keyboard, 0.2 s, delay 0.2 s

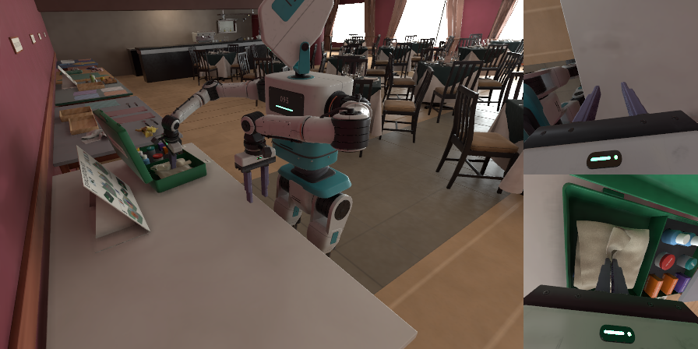R -474 626 1278, -21 94 26, -60 -34 72, 4. L -33 524 814, 0 100 0, -82 0 -57, 50. Base. Camera 1500, -2 48 88, 100 3 0

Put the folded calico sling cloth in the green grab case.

R> d5 s6 z7
